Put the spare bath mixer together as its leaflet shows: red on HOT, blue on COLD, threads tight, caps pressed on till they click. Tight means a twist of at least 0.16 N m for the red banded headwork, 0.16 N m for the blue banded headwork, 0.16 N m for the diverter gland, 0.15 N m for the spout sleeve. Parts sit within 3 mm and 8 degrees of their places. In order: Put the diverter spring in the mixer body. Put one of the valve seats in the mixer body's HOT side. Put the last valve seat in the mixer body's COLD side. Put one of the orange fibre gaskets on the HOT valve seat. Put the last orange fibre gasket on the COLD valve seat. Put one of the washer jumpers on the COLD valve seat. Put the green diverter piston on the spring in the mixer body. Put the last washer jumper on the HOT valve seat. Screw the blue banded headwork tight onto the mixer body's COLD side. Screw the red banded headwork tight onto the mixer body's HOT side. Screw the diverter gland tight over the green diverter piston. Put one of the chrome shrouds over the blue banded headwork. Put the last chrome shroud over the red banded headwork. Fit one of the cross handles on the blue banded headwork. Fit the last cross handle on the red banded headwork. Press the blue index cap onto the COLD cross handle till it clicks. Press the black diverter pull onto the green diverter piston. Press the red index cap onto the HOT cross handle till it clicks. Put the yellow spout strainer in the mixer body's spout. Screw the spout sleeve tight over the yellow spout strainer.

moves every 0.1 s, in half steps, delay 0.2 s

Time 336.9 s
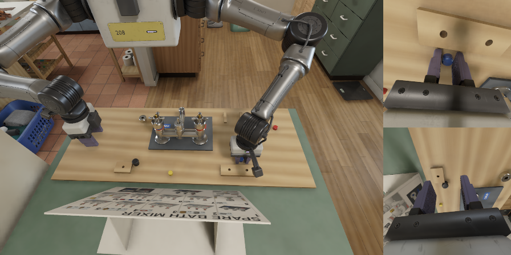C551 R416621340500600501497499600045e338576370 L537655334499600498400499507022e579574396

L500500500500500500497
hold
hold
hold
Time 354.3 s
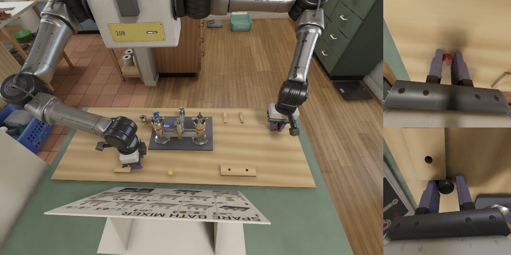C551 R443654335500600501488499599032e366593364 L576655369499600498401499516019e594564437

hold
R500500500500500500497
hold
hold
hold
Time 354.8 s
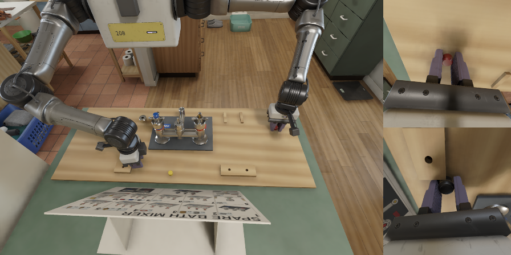C551 R443654335500600501488499599025e366593364 L576655369499600498401499516019e594564437

R500500500500500500490 L500500500500500500491
R500500500500500500490 L500500500500500500491
R500500500500500500490 L500500500500500500491
hold
hold
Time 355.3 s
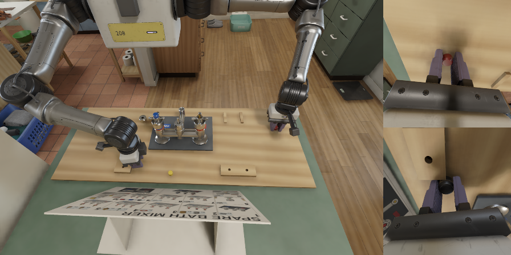C551 R443654335500600501488499599023e366593364 L576655369499600498401499516019e594564437

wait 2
R500494500 L500494500
R501488498 L500488500
R503480499 L500480500
R504472502 L499474502
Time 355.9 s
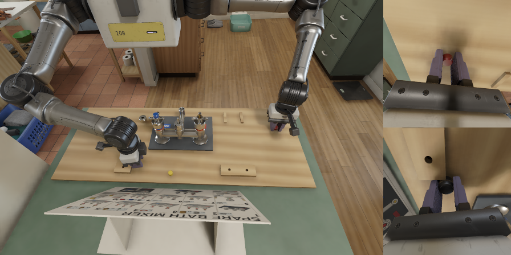C551 R443653335500600501488499599023e366593364 L576655369499600498401499516018e594564437

R506462502 L496466500
R508456501 L493460497
R511446500 L492452494
R516440502 L488448493
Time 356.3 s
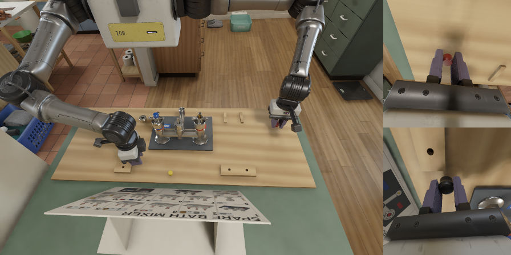C551 R444647335500600501488499599023e366590363 L576649370499600498401499516018e595563440

R522438505 L483446493500504500500
R525442508 L479446493500506500500
R529444508 L474450494500508500500
R534446508 L470452494500508500500
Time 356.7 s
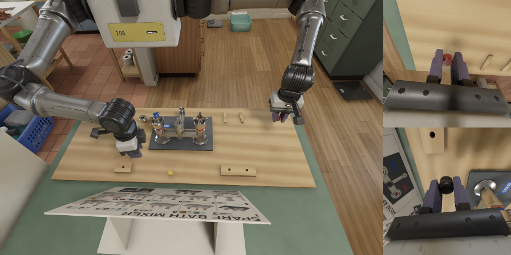C551 R447635336500600501488499599023e368584361 L573638368499600498401499517018e595561443

R539452510 L464458492500510500500
R546458515 L462462488502510501500
R551462519 L459466489502510501500
R552466522 L458468491500510500500
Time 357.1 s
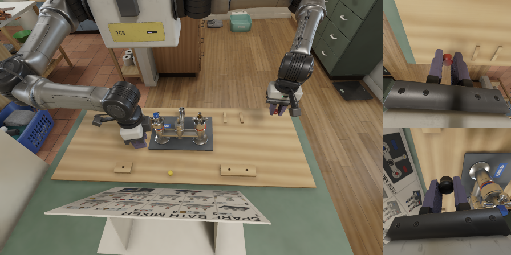C551 R454623338500600501488499599023e373578359 L567627367499600498403500523018e595561443

R553474524 L456470492500510500500
R555480525 L452472491500508500500
R556484526 L454476490
R555486529 L461480490
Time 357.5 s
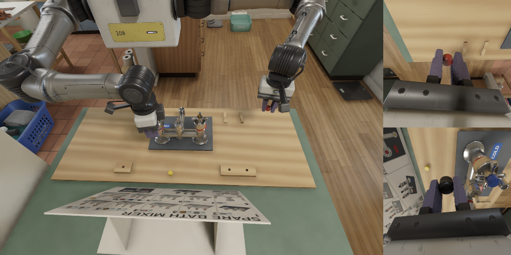C551 R465616342500600501488499599023e383575357 L558620365499600499405499530018e594561438

R551488539 L469484491
R544490545 L474488494
R535496545 L480494496
R526504541e524512506 L486496496e498492488
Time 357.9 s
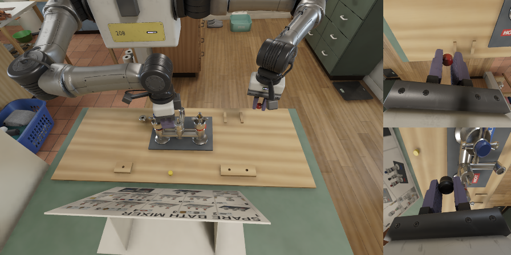C551 R477613349500600501488499599023e394573358 L549616363499600498405500532018e594562432

R517510533 L492498499
R510514524
R504514517
R502510512
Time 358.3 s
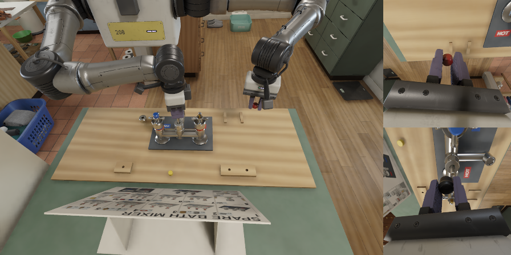C551 R483613358500600501488499599023e400575359 L546614362499600498405500532018e593561429

R500506504
hold
hold
R500506500
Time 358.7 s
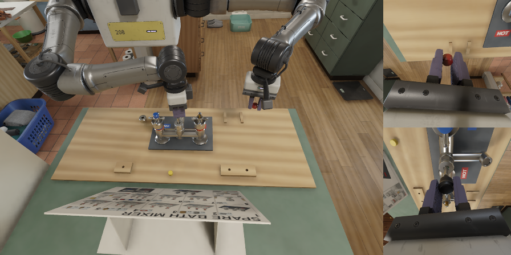C551 R484615360500600501488499599023e400576359 L546615362499600499405499532018e593561429

R500512500
R500514500
R500512500
R501510498
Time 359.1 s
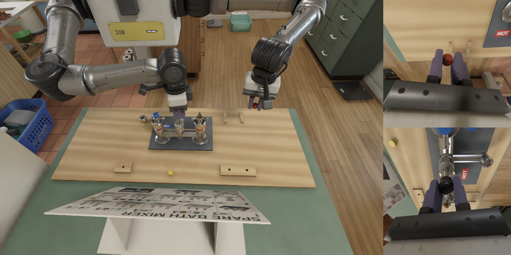C551 R484617360500600501488499599023e400577359 L546615362499600499405499532018e593561429

R501506498
R500504500
hold
hold
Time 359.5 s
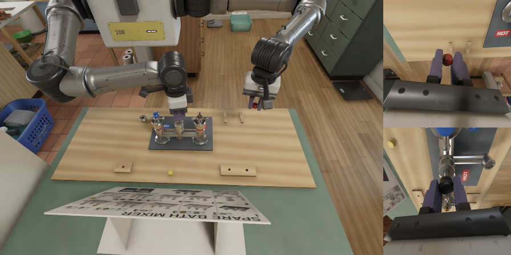C551 R484619360500600501488499599023e400578360 L546615362499600499405499532018e593561429

hold
R500502500
R500506500
R500508500
R501508498
R501506498
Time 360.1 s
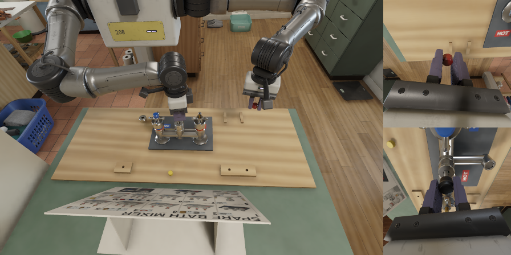C551 R484620360500600501488499599023e400578360 L546615362499600499405499532018e593561429

R500506500
R500506500
R500506500
R500506500
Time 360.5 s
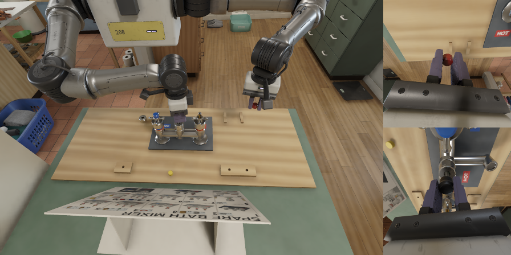C551 R484621360500600501488499599023e400579360 L546615362499600499405499532018e593561429

R500508500
hold
hold
R500508500
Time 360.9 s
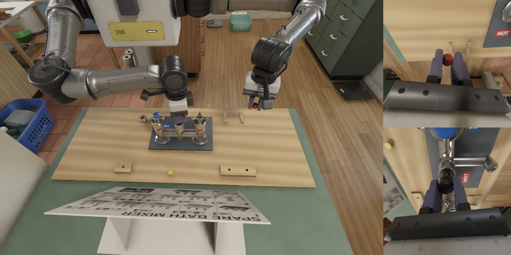C551 R484622360500600501488499599023e400579360 L546615362499600498405499532018e593561429

R500512500
R500514500
hold
R499516502
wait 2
R500512500
R500508500
R500504500
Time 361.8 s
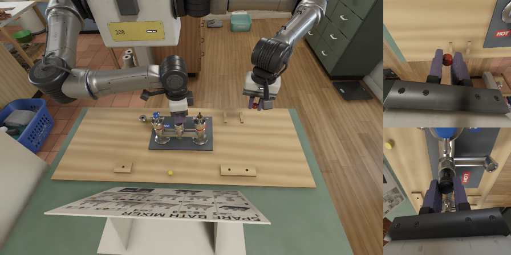C551 R484622360500600501488499599023e401579360 L546615362499600498405499532018e593561429

R498502499
hold
R500502500
hold
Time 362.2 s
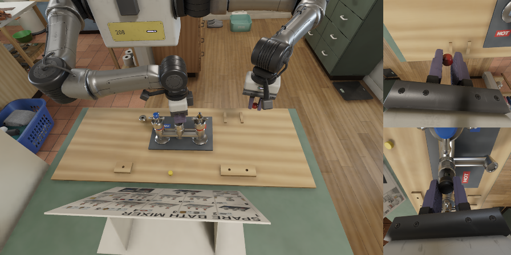C551 R484622360500600501488499599023e400579360 L546615362499600499405499532018e593561429

hold
R500502500500500500509
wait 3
R500500500500500500509
R500498500
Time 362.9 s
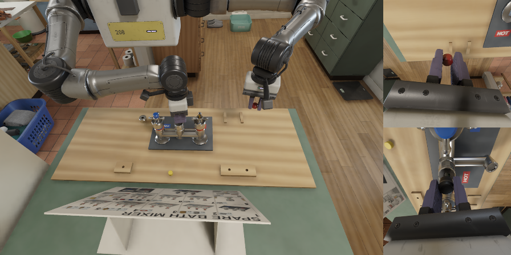C551 R484622360500600501488499599024e400579360 L546614362499600498405499532018e593561429

R500496500498500499509
R498494499
R498494499
R500492500
hold
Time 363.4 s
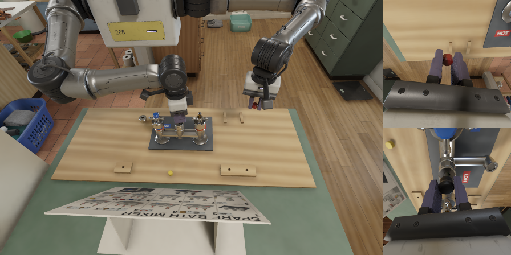C551 R484622360500600500488500599025e400579360 L546615362499600499405499532018e593561429

R500494500500500500509
hold
hold
R500498500502500501515
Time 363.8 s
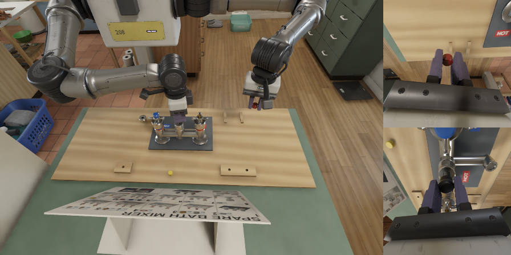C551 R484621360501600500488500599025e400579360 L546614362499600499405499532018e593561429

R500498500502500501509
hold
R500500500500500500497
hold
